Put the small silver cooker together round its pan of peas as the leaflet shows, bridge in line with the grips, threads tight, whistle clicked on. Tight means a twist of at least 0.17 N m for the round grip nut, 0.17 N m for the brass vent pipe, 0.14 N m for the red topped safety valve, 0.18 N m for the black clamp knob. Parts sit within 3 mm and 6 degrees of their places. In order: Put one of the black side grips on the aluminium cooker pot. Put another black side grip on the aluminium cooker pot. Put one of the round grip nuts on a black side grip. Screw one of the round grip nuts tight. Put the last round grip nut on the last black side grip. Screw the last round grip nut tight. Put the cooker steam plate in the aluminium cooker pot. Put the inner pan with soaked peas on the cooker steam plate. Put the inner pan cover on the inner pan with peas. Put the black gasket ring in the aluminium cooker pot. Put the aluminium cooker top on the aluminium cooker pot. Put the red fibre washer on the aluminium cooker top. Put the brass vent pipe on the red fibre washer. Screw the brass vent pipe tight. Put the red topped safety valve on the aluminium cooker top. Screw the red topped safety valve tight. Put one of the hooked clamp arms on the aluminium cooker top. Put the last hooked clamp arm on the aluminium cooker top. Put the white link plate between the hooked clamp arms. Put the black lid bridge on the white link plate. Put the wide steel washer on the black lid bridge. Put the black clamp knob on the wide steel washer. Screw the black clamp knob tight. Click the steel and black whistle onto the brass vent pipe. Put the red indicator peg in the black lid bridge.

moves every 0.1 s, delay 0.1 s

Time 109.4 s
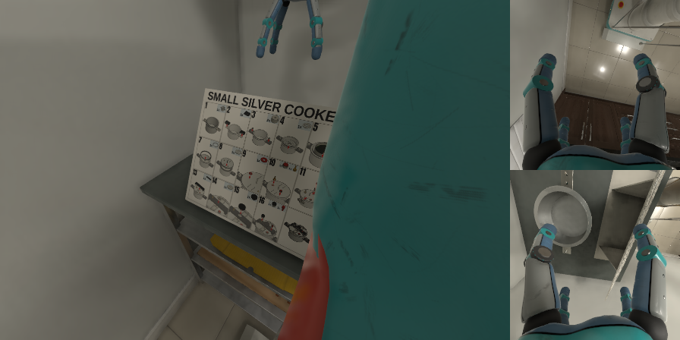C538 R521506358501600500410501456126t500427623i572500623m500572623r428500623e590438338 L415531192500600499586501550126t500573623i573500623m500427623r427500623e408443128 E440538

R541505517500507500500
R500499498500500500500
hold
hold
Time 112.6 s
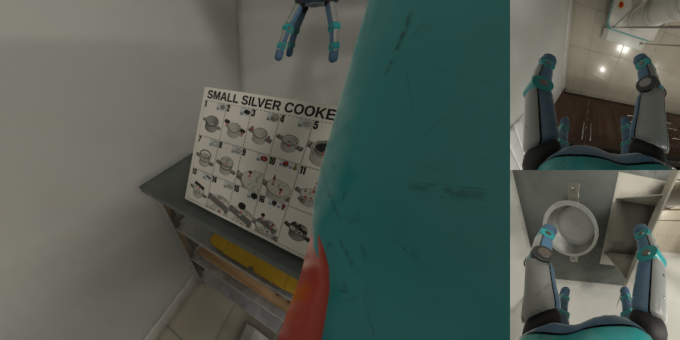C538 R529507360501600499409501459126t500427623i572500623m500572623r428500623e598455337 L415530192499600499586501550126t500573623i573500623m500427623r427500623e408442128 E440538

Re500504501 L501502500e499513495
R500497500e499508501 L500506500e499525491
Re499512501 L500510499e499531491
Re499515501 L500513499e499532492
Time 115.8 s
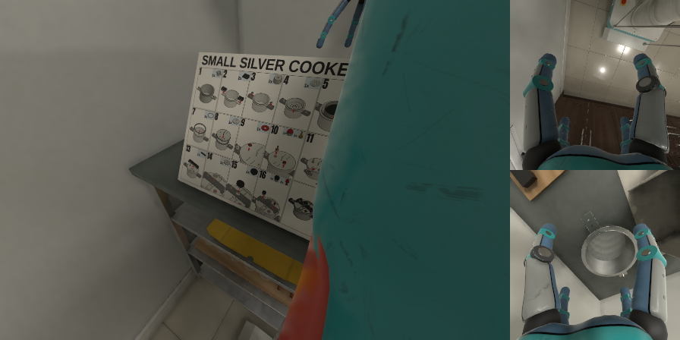C538 R559502375500600499404501529126t500427623i572500623m500572623r428500623e612453324 L418529193500600499586501551126t500573623i573500623m500427623r427500623e411462122 E440538

R516509499500512500500e504493490
R510505499500508500500e501487493
hold
R501499500500501500500
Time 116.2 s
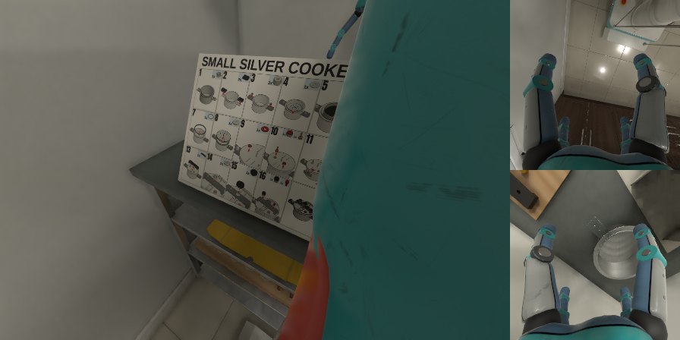C538 R566507374500600499412501547126t500427623i572500623m500572623r428500623e614451320 L418529193499600499586501551126t500573623i573500623m500427623r427500623e411462122 E440538

hold
hold
hold
hold
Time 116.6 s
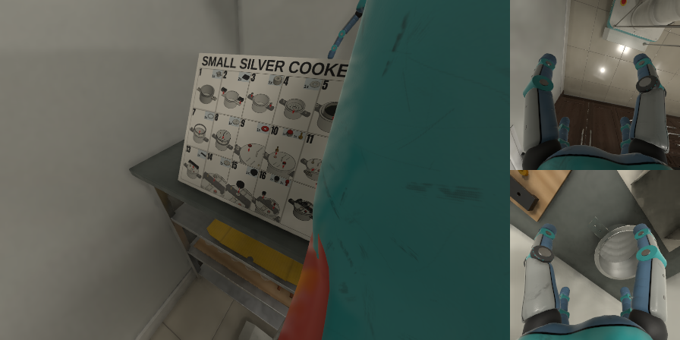C538 R567507375500600499412501548126t500427623i572500623m500572623r428500623e614451319 L419529193500600499586501551126t500573623i573500623m500427623r427500623e411462122 E440538

R500497500
hold
hold
hold
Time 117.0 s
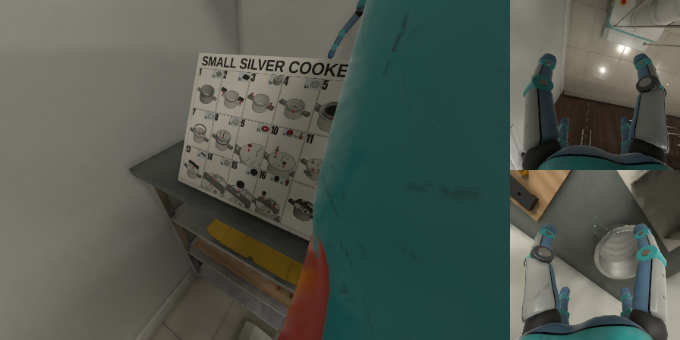C538 R566507375500600499412501548126t500427623i572500623m500572623r428500623e614450319 L419529193500600499586501551126t500573623i573500623m500427623r427500623e411462122 E440538

B499500500
B494500500
B487500500
B480500500
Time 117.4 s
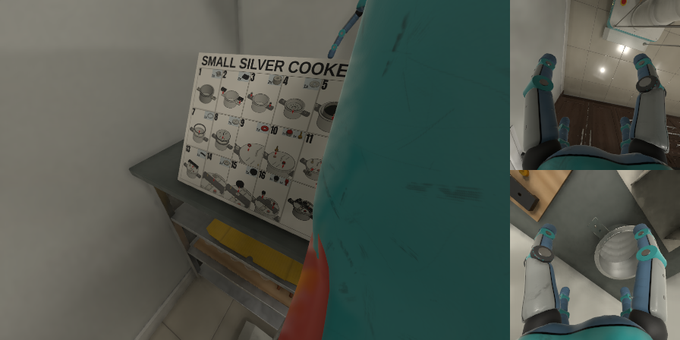C538 R563508370500600499413501549126t500427623i572500623m500572623r428500623e611452314 L413531191500600499587501550126t500573623i573500623m500427623r427500623e406464120 E440538

B473500501
B466500501
B459500501
B453500501
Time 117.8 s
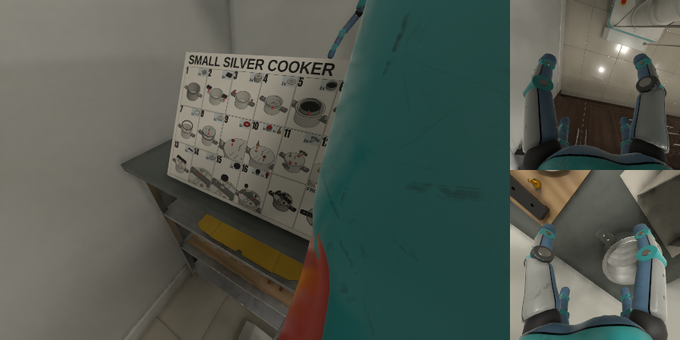C537 R566506370500600499412501548126t500427623i572500623m500572623r428500623e614450315 L418529189500600499586501551126t500573623i573500623m500427623r427500623e411462118 E440538

B447500501
B442500501
B438500502
B434500502
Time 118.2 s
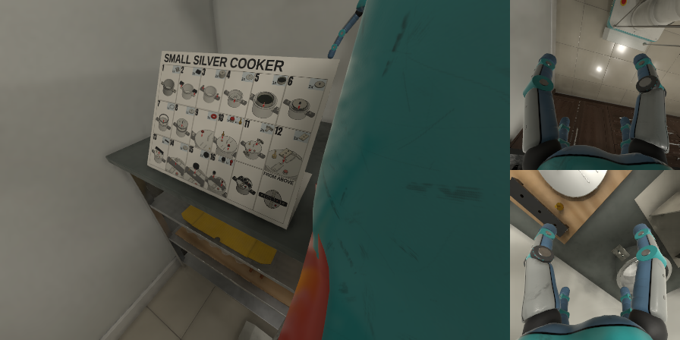C538 R567509371500600499412501548126t500427623i572500623m500572623r428500623e614452316 L418531191500600499586501551126t500573623i573500623m500427623r427500623e410464120 E440538

B431500502
B430499502
B429499502
B428500501
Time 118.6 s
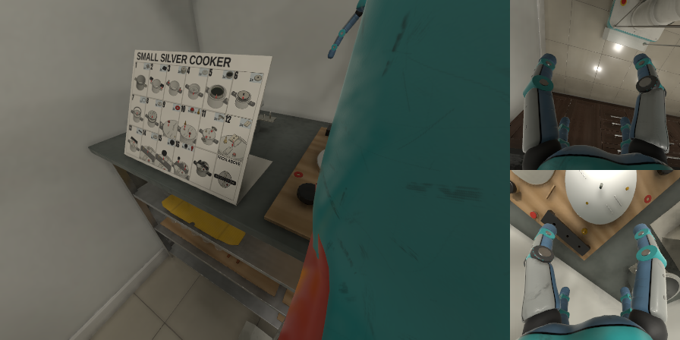C538 R566507370500600499412501548126t500427623i572500623m500572623r428500623e613450315 L416529190500600499586501551126t500573623i573500623m500427623r427500623e409462119 E440538

B429500500
B431500500
B433500500
B436500501
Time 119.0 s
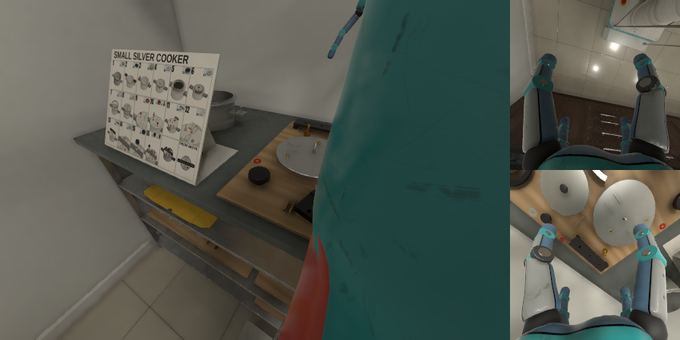C538 R567504370500600499413501549126t500427623i572500623m500572623r428500623e614447314 L417526190499600499587501550126t500573623i573500623m500427623r427500623e408459120 E440538

B440500501
B444500501
B449500501
B456500501
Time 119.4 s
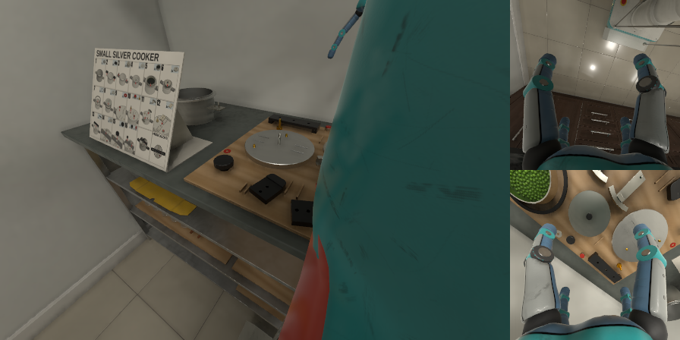C538 R567506369500600499412501548126t500427623i572500623m500572623r428500623e614450314 L419528188499600499586501551126t500573623i573500623m500427623r427500623e412461117 E440538

B462500501
B468499501
B476499501
B484500499
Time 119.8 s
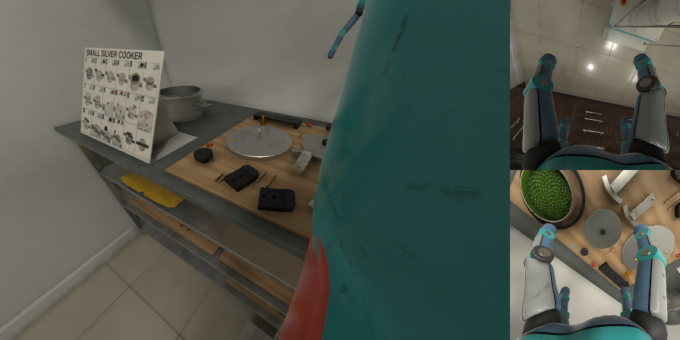C538 R565506373500600499412501547126t500427623i572500623m500572623r428500623e613450318 L418528191499600499586501552126t500573623i573500623m500427623r427500623e411462120 E440538

B491500498
hold
hold
R500498500
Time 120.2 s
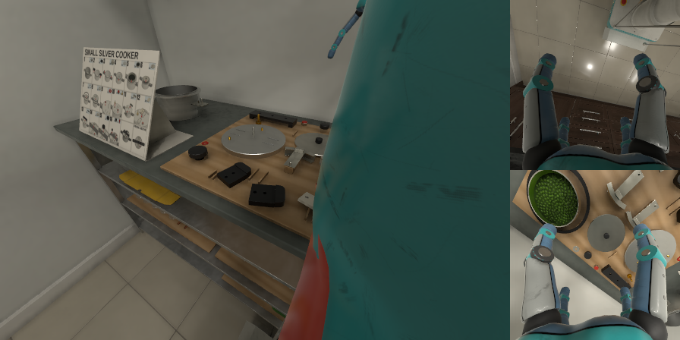C537 R562509375500600499413501550126t500427623i572500623m500572623r428500623e609452319 L411531197499600499587501549126t500573623i573500623m500427623r427500623e402464127 E440538

hold
hold
hold
hold
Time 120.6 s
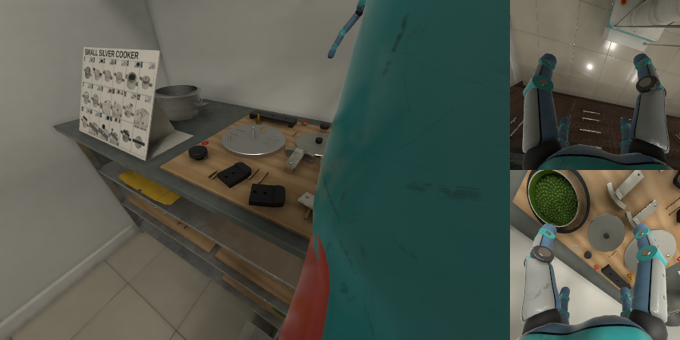C537 R563509375500600499413501550126t500427623i572500623m500572623r428500623e609452319 L411531197499600499587501549126t500573623i573500623m500427623r427500623e402464127 E440538

Ri502500499r498500499 B500500500
Ri508500496r492500496
Ri516500491r484500491
R500499500i516500491r484500491 L500499500
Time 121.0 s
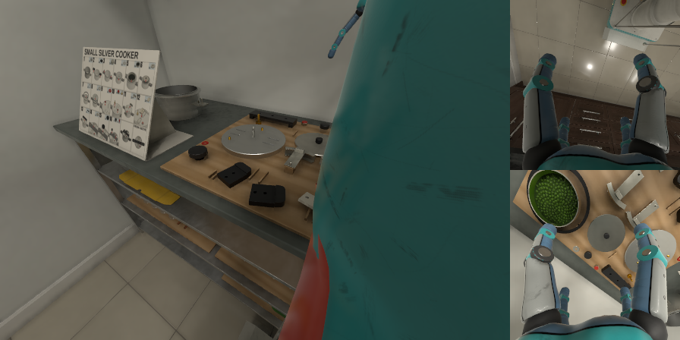C537 R563509375500600499413501550126t500427623i574500622m500572623r426500622e609452319 L411531197499600499587501549126t500573623i573500623m500427623r427500623e402464127 E440538

Ri514500491r486500491
Ri510500493r490500493
Ri507500494r493500494
hold
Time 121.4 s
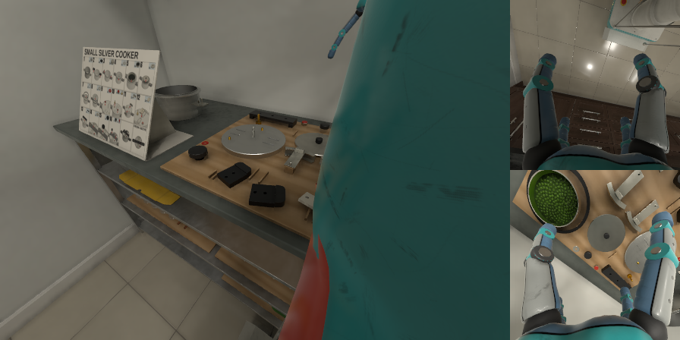C537 R563509375500600499413501550126t500427623i592500612m500572623r408500612e609452319 L411531197500600499587501549126t500573623i573500623m500427623r427500623e402464127 E440538

hold
R492500496500501500500t500508500m500492500
R483502492500502500500t500512500m500488500
R473506488500503500500t500511500m500489500r499500500
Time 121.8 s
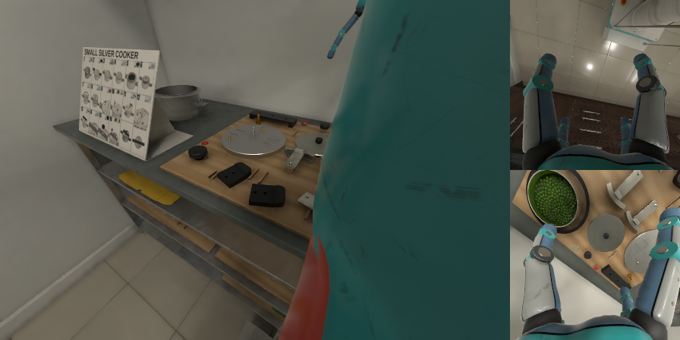C537 R561509375500600499413501550126t500429623i595500609m500571624r405500609e609452320 L411531197499600499587501549126t500573623i573500623m500427623r427500623e402464127 E440538

R466509485500505500500t500509499m500490499
R463509483500505500500t500507500m500490500
R462507482500505500500t500505500m500490500e488499520
R462508482500505500500t500505500m500495500
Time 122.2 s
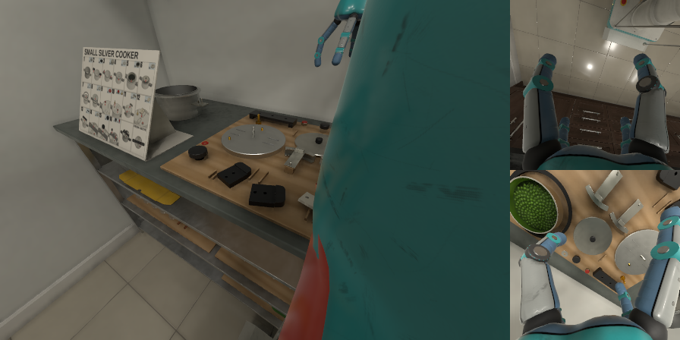C537 R547513369500600499417501555100t500443623i596500608m500556623r403500608e605450326 L411531197499600499587501549126t500573623i573500623m500427623r427500623e402464127 E440538

R462509483500505501500t500506500m500496500
R463509483500505501500t500500501m500493500
R463508482500505500500t500513500i499500502m500475497r502500502
R463507482500505500500t500502500i501500500m500499500r501500500
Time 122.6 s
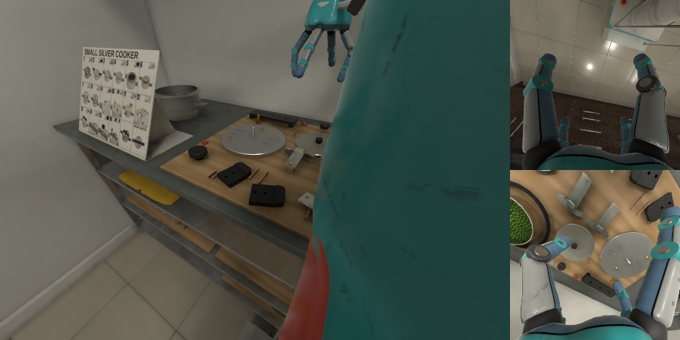C537 R531517362500600499421501562088t500448624i596500608m500550623r404500608e597449336 L411531197499600499587501549126t500573623i573500623m500427623r427500623e402464127 E440538

R463506484500505501500t500503499m500499500
R463508484500505501500t500496499m500512500r499500499
R463511483500504500500r497500497
R465514481500504500500t500499500m500506500r497500497
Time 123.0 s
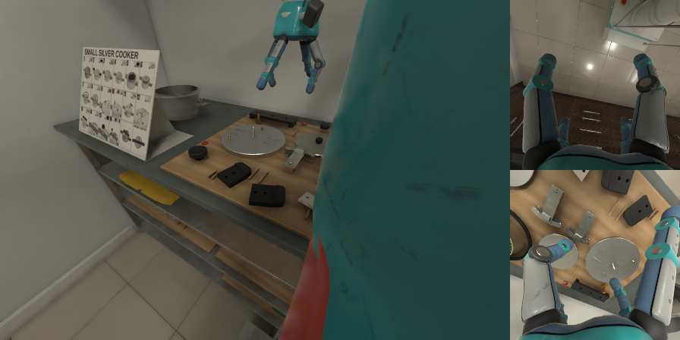C537 R514521355500600499426501567079t500452623i596500608m500543623r407500611e584447348 L411531197499600499587501549126t500573623i573500623m500427623r427500623e402464127 E440538

R466516480500505500500r497500497
R468519478500505501500r498500498
R469522477500505501500r498500498e452502517
R471523477499504500500
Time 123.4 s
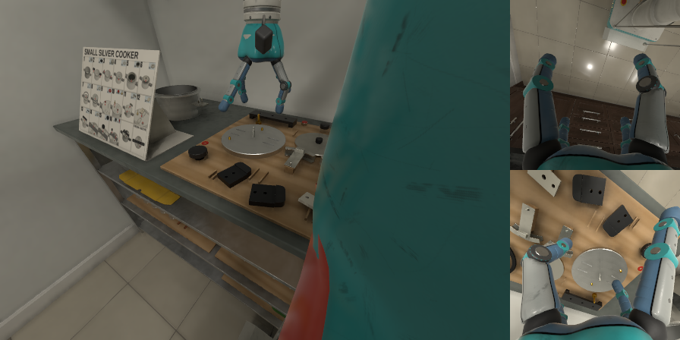C537 R499529346500600499431501572085t500451623i596500609m500549623r407500611e564447359 L411531197499600499587501549126t500573623i573500623m500427623r427500623e402464127 E440538

R473522479500504500500r498500498
R479518484500503501500r498500498
R486512490500502501500r498500498
R494505495r498500498
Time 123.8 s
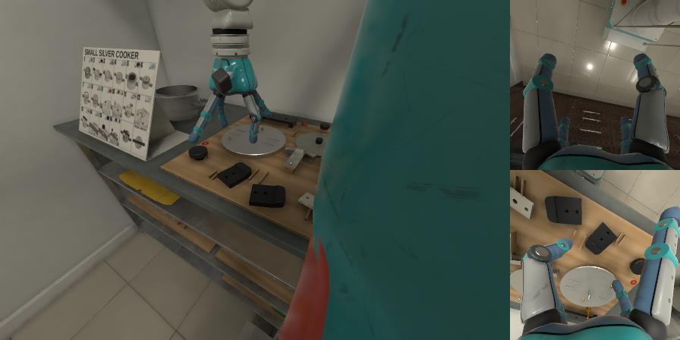C537 R487539338500600499435501576085t500451623i596500609m500549623r408500612e545450364 L411531197500600499587501549126t500573623i573500623m500427623r427500623e402464127 E440538

Rr498500498
Rr498500498
hold
hold
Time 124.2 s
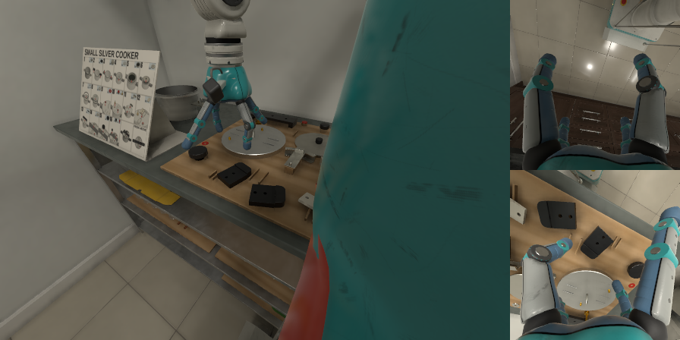C537 R485541336500600499436501577085t500451623i596500609m500549623r409500613e542451364 L411531197500600499587501549126t500573623i573500623m500427623r427500623e402464127 E440538

Rr496500497
R500502500t500504500m500495500r494500494
R501509501
R501517501500499500500t500504500m500495500
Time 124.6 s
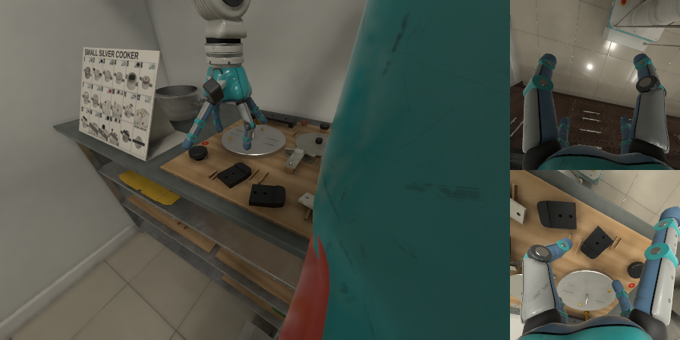C537 R485542336500600499436501577084t500451623i596500609m500549623r408500613e542452364 L411531197500600499587501549126t500573623i573500623m500427623r427500623e402464127 E440538

R501524502500498500500t500501500m500499500
R501529503500498500500t500508499i499500501m500489499r497500498
R501531504500498500500t500503500i500500499m500498500r496500497e488515502
R501527503t500507499i499500500m500489499r497500498
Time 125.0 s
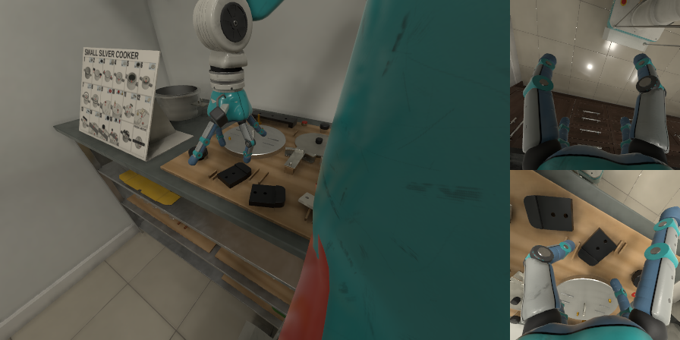C537 R486552337500600499434501575074t500456623i596500609m500543623r407500612e538457365 L411531197500600499587501549126t500573623i573500623m500427623r427500623e402464127 E440538

R501519502500499500500t500498500i501500499m500503500r498500498
R501511501i503500497
Ri503500497
Ri503500497
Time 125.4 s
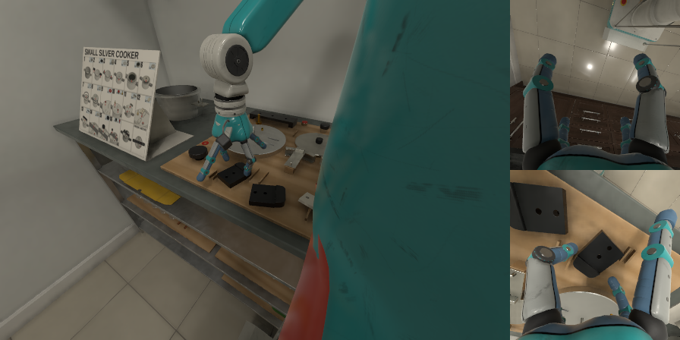C537 R486562339501600499433501574068t500459623i593500611m500540623r404500609e535462366 L411531197500600499587501549126t500573623i573500623m500427623r427500623e402464127 E440538

Ri502500498
Ri502500498
R500499500
R500500499i502500498
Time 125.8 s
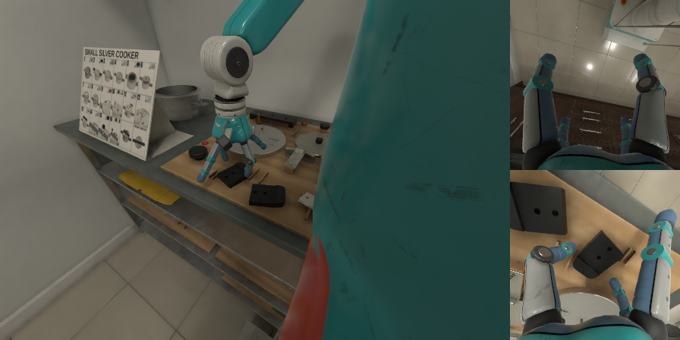C537 R486562339500600499433501574072t500457623i593500612m500542623r404500608e534462366 L411531197500600499587501549126t500573623i573500623m500427623r427500623e402464127 E440538

R500501498i502500498
R500503499i502500498
R500504499i502500498
R500504499
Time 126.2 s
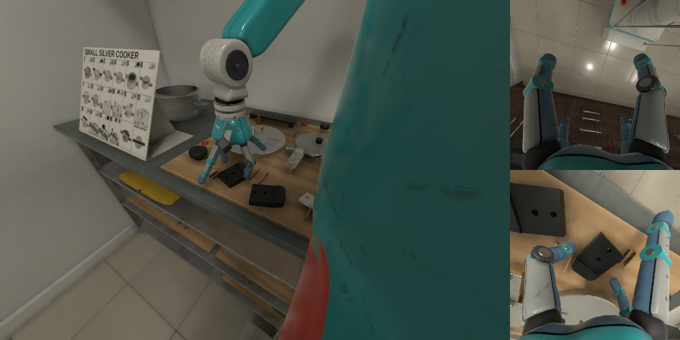C537 R486563338500600499433501574072t500457623i591500613m500542623r404500608e534463366 L411531197500600499587501549126t500573623i573500623m500427623r427500623e402464127 E440538

R499503500500499501500
R499503500
R500504499
R500504499
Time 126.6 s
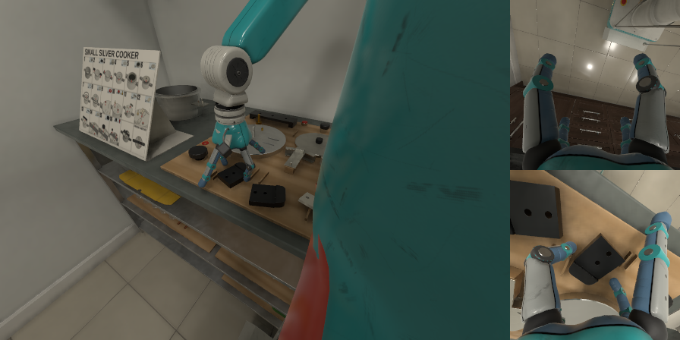C537 R485565338500600499432501574072t500457623i590500614m500542623r404500608e533465366 L411531197500600499587501549126t500573623i573500623m500427623r427500623e402464127 E440538

R500504500
R500504500
R500503500
R500502500
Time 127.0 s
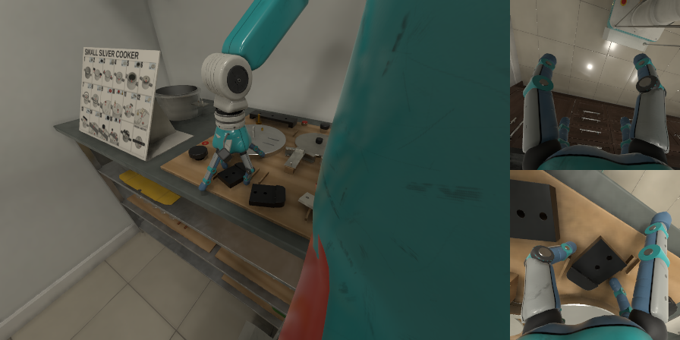C537 R485568338500600499432501574072t500457623i590500614m500542623r404500608e532466366 L411531197500600499587501549126t500573623i573500623m500427623r427500623e402464127 E440538

R501501500
R501499499m500501501
hold
Rm500501501
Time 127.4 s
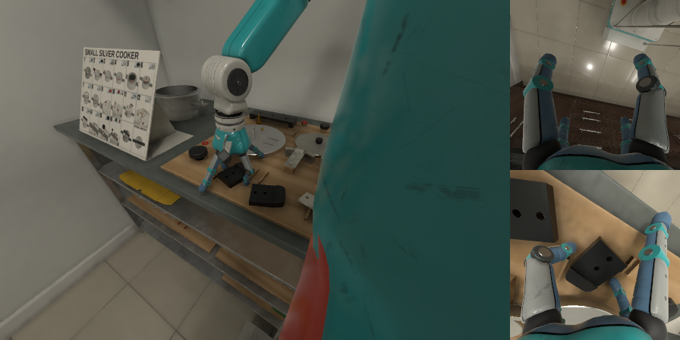C537 R485569338499600499432500574072t500457623i590500614m500542623r404500608e532467366 L411531197500600499587501549126t500573623i573500623m500427623r427500623e402464127 E440538

hold
Rm500502501
hold
hold
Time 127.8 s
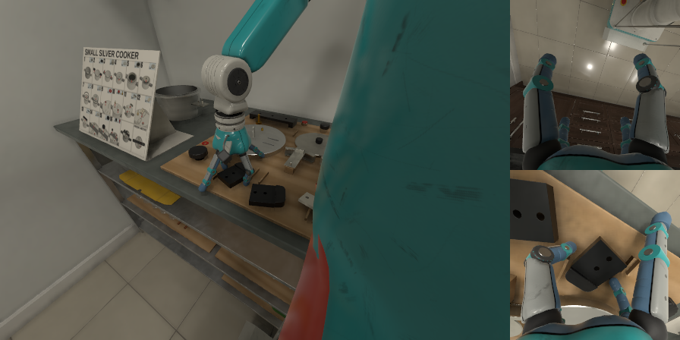C537 R485568338499600499432500574072t500457623i590500614m500542623r404500608e532467366 L411531197500600499587501549126t500573623i573500623m500427623r427500623e402464127 E440538

hold
hold
hold
Rm500503500
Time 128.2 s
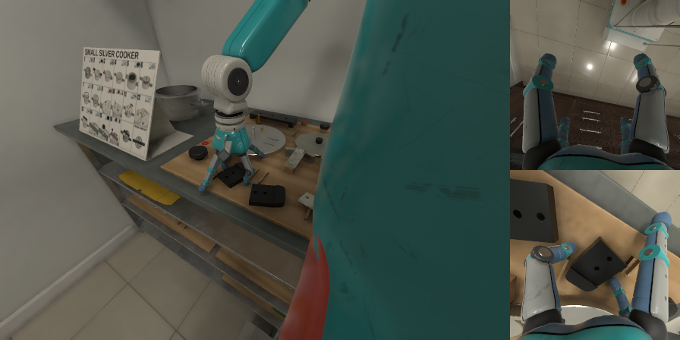C537 R485568338499600499432500574072t500457623i590500614m500542623r404500608e532467366 L411531197500600499587501549126t500573623i573500623m500427623r427500623e402464127 E440538

hold
hold
hold
hold
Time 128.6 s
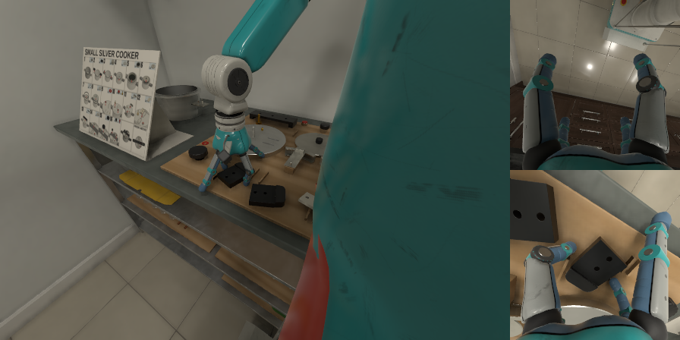C537 R485569338499600499432500574072t500457623i590500614m500542623r404500608e532467366 L411531197500600499587501549126t500573623i573500623m500427623r427500623e402464127 E440538

hold
Rm500503501
hold
hold
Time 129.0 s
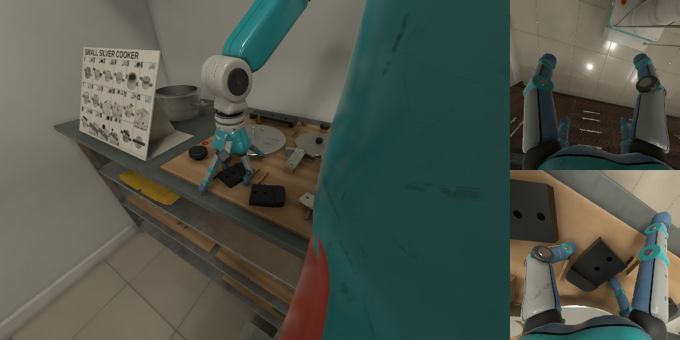C537 R485569338499600499432500574072t500457623i590500614m500542623r404500608e532467366 L411531197500600499587501549126t500573623i573500623m500427623r427500623e402464127 E440538

hold
hold
hold
hold
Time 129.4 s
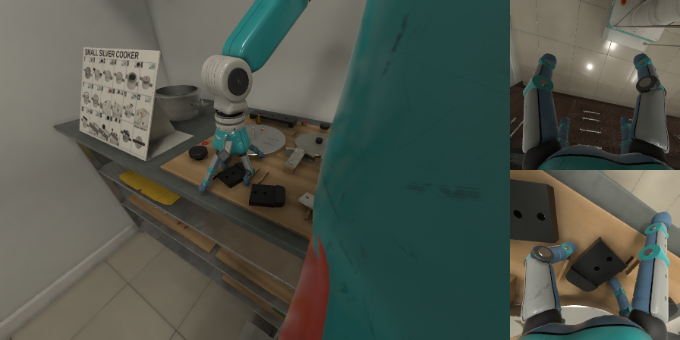C537 R485568338499600499432500574072t500457623i590500614m500542623r404500608e532467366 L411531197500600499587501549126t500573623i573500623m500427623r427500623e402464127 E440538

hold
hold
hold
hold
